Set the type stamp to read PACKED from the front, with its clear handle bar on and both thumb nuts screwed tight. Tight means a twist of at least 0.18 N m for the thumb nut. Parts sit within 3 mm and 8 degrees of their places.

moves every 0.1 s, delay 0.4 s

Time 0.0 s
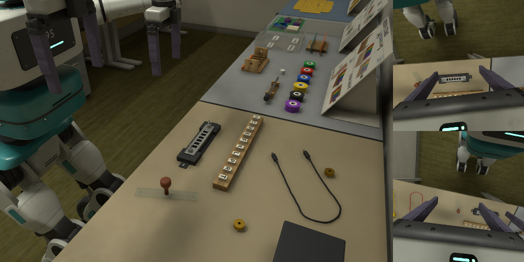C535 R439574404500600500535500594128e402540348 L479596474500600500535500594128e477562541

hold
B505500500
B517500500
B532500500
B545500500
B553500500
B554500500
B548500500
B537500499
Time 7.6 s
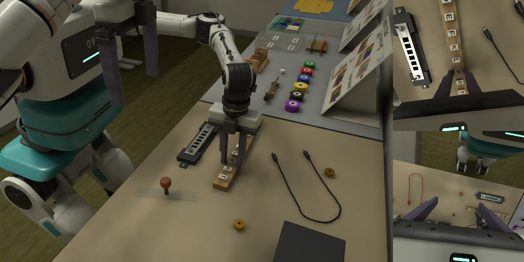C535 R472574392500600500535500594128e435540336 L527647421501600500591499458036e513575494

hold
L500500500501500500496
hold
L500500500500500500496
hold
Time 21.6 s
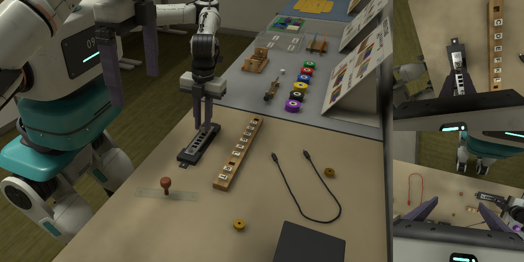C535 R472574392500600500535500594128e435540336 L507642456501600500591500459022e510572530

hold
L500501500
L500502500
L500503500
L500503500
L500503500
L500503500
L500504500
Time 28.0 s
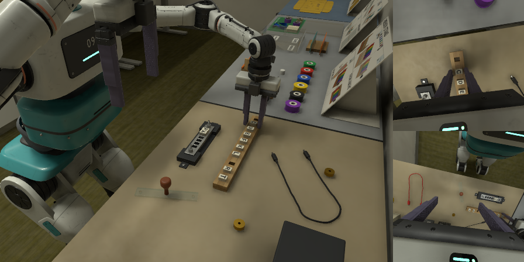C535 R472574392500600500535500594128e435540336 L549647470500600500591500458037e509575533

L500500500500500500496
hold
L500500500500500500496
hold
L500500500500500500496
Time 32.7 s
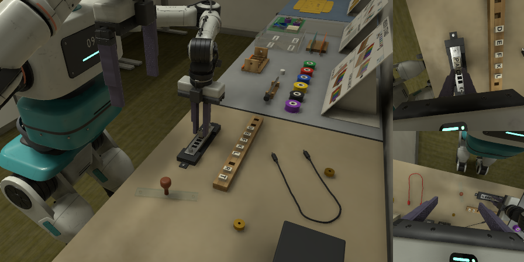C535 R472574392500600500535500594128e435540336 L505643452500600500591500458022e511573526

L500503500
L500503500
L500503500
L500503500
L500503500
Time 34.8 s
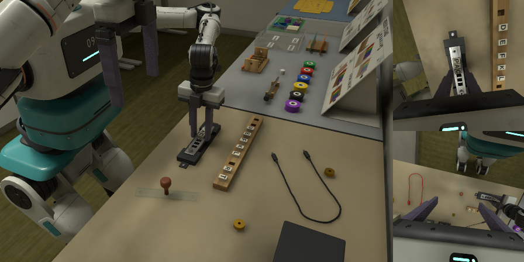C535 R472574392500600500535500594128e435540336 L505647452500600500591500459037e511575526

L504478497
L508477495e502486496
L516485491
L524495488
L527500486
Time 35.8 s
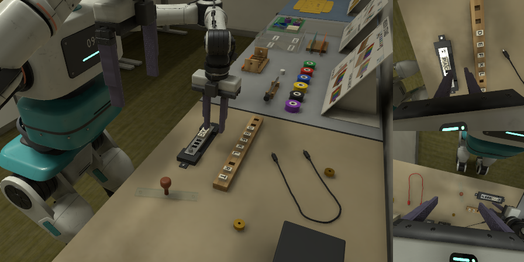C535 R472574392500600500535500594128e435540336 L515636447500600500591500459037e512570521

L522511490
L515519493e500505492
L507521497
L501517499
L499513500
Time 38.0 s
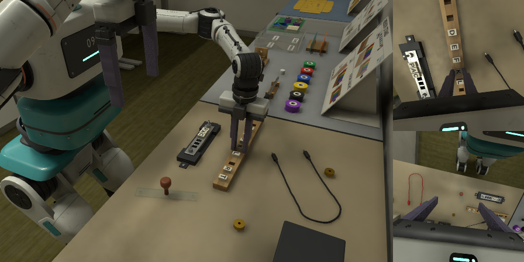C535 R472574392500600500535500594128e435540336 L534647437500600500591500458025e513575508

L500494500500500500496
L500489500
L500484500
L497480501
L493479503
L486485506
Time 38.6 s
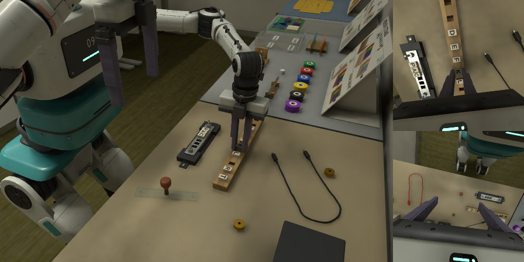C535 R472574392500600500535500594128e435540336 L534646437500600500591500458022e514574508

L478494508
L474499510e500497514
L474500511
L474499510
L474500510
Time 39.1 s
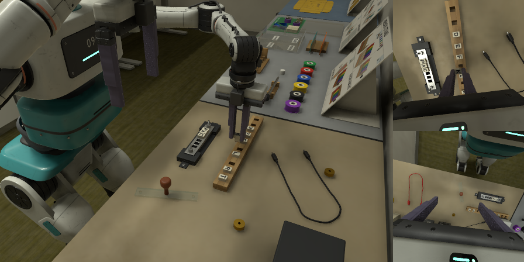C535 R472574392500600500535500594128e435540336 L532637437500600500591500458022e514570511

L474500510
L473501510
L474503510
L476505509e499499506
L485510506
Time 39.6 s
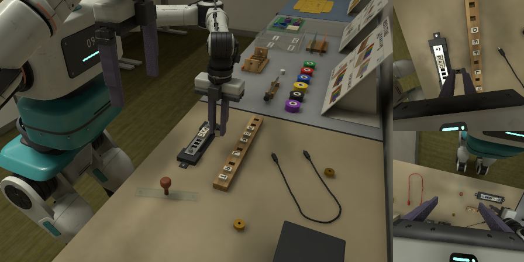C535 R472574392500600500535500594128e435540336 L516636443501600500591499459022e513570518

L494513502
L499512501
L500508500
hold
L500501500
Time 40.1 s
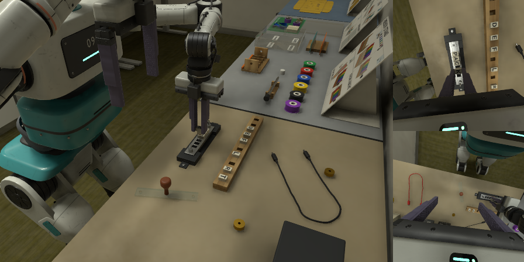C535 R472574392500600500535500594128e435540336 L504639448501600500591499459022e512571522

hold
hold
hold
L500502499500500499500
L500503499
L500503500
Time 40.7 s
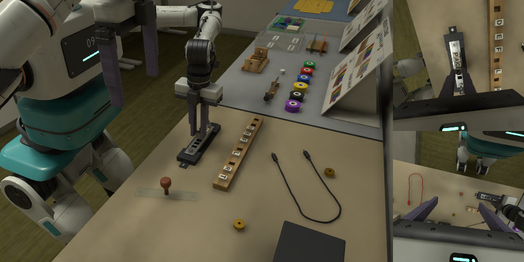C535 R472574392500600500535500594128e435540336 L503642448500600500591500458022e512573522

L500503500
L500503500
L500503500
L500503501
L500503501
L500503500
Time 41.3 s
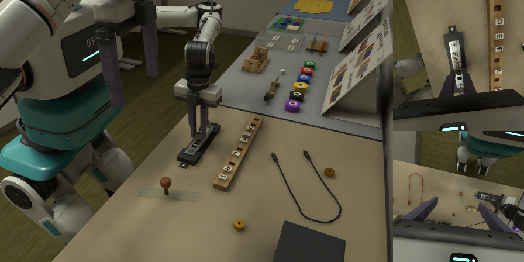C535 R472574392500600500535500594128e435540336 L503644448501600500591499458022e512573522

L500503500
L500503500
L500503500
L500503500
L500503500
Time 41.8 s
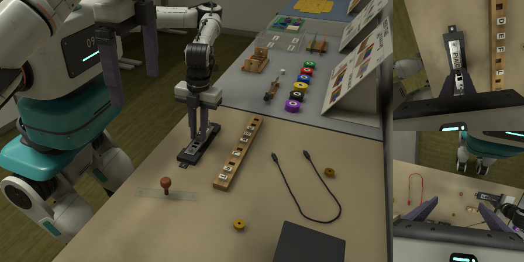C535 R472574392500600500535500594128e435540336 L503645448501600500591499459022e512574522

L500503500
hold
hold
L500501500500500500515
hold
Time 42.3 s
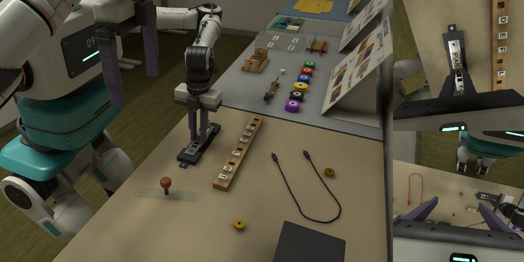C535 R472574392500600500535500594128e435540336 L503647448501600500591499458022e512575522

hold
hold
hold
hold
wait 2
L500498500
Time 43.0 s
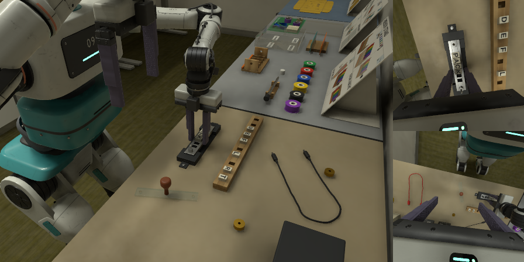C535 R472574392500600500535500594128e435540336 L503648448501600500591499458037e512575522

L500495500
L500490500
L500486500
L500482501
L502479501
L511482502
L520488502
L526494502
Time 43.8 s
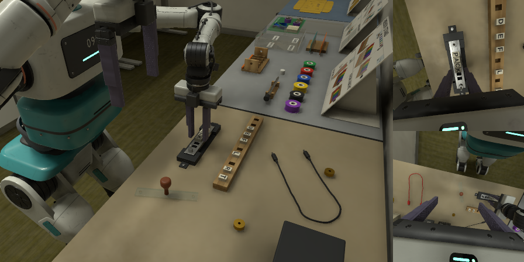C535 R472574392500600500535500594128e435540336 L503644448501600500591499458037e512573522

L529499502
L529501503
L529500503500500500500
L529500504e500497501
L529501504
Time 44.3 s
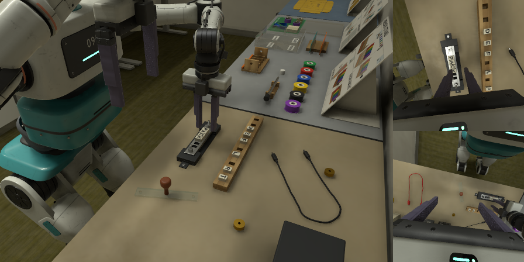C535 R472574392500600500535500594128e435540336 L509636449501600500591499458037e512570524

L529501504
L529502504
L529503503
L526506503
L518513502
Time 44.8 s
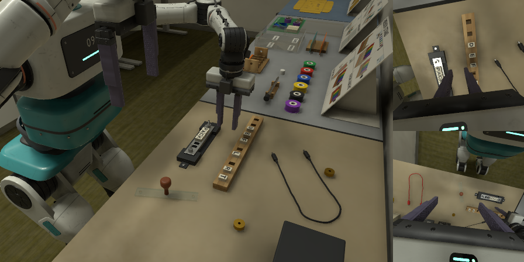C535 R472574392500600500535500594128e435540336 L525636451500600500591500458037e512569524

L508519501
L502519499
L501516499
L501511500
L500507500
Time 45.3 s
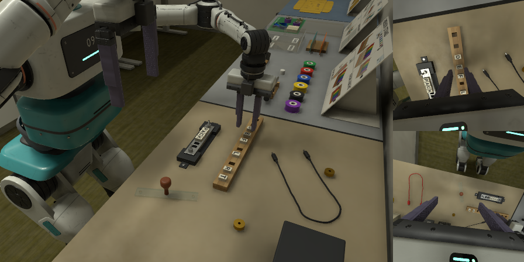C535 R472574392500600500535500594128e435540336 L541639453500600500591500458037e512571522

L500503501
hold
hold
hold
L500500500500500500496
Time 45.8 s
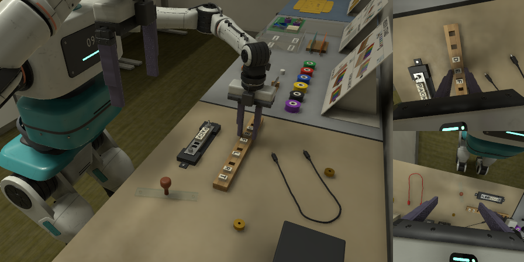C535 R472574392500600500535500594128e435540336 L542647453500600500591500458037e512575521

hold
hold
L500500500500500500496
hold
L500500500500500500496
hold
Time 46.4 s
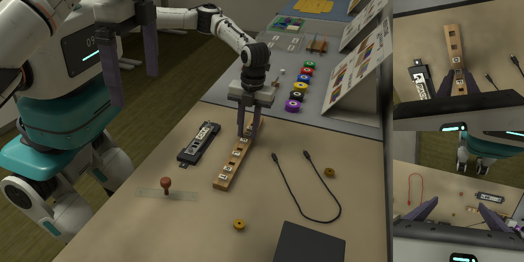C535 R472574392500600500535500594128e435540336 L542647453501600500591500458033e512575521

L500500500500500500496
hold
L500500500500500500496
hold
L500500500500500500496
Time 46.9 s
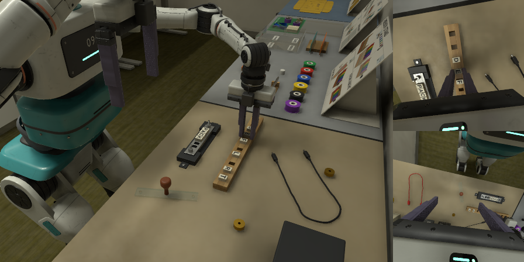C535 R472574392500600500535500594128e435540336 L542647453501600500591500458025e512575521

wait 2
L500498500
L500495500
L500491500
L500487500e501491499
L499483499
L497480499
L489483498
L481490496500500501500
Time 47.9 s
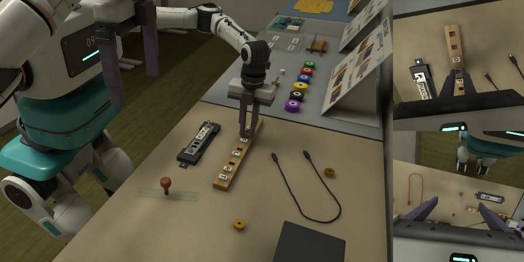C535 R472574392500600500535500594128e435540336 L542645453501600500591500458022e512574522

L476496494
L473499494
L472500495
L472500495
L472501494e501498499
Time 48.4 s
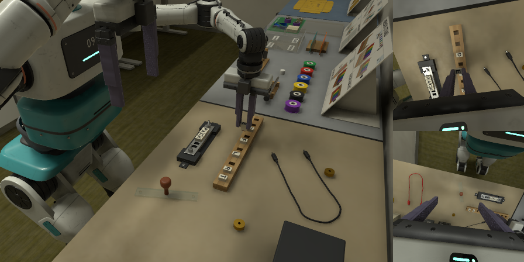C535 R472574392500600500535500594128e435540336 L537636452500600500591500458022e512570522

L472501494
L473500495
L473499495
L472500494
L473501494
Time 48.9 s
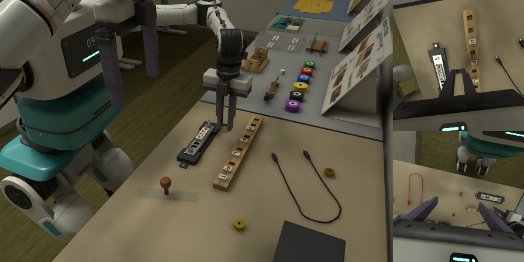C535 R472574392500600500535500594128e435540336 L522636449500600500591500459022e512570523

L476504495
L481508496
L490511498
L497513499
L499511500e500502501
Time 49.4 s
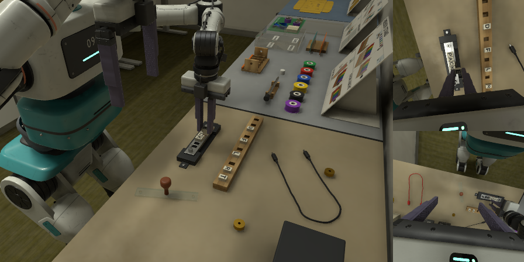C535 R472574392500600500535500594128e435540336 L507636445500600500591500458022e513570520

L500506500
L501502500
hold
L500500500500499500500
L500500500
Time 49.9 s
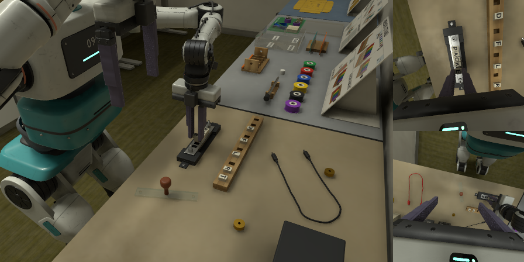C535 R472574392500600500535500594128e435540336 L501642444500600500591500458022e513573518

hold
hold
hold
L500501500
L500502500
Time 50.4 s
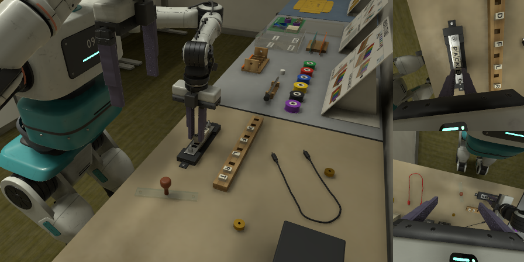C535 R472574392500600500535500594128e435540336 L502643444500600500591500459022e513573518

L500503500
L500503500
L499504500
L499504500
L499503501
L500503501
L500503500
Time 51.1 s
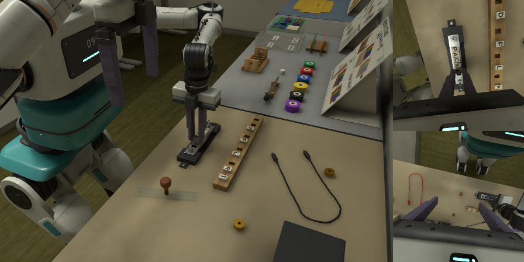C535 R472574392500600500535500594128e435540336 L502644444500600500591500459022e513573518

L500503500
L500503500
L500503500
L500503500
hold
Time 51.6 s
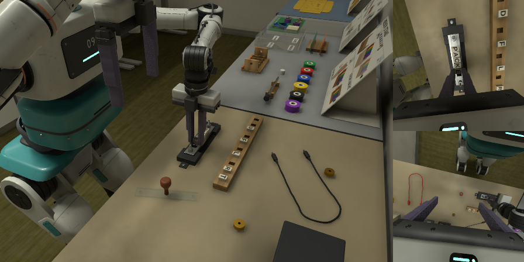C535 R472574392500600500535500594128e435540336 L501646444500600500591500459022e513574518

L500501500
hold
hold
L500501500500501500515
hold
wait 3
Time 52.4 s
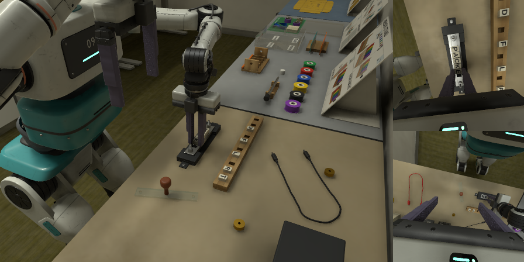C535 R472574392500600500535500594128e435540336 L501647444500600500591500459022e513575518

hold
hold
hold
L500497500
L500495500
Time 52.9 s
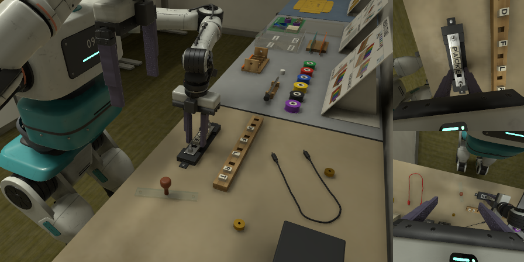C535 R472574392500600500535500594128e435540336 L501647444500600500591500458037e513575518

L500491500
L500487500
L500482501
L502479501
L511482504
L520489508
L527495510
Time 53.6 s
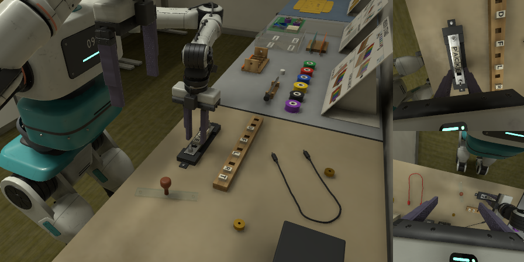C535 R472574392500600500535500594128e435540336 L501643444500600500591500458037e513573518

L529499509
L529500510500499499500
L529501511
L529501511
L528501511e498498508
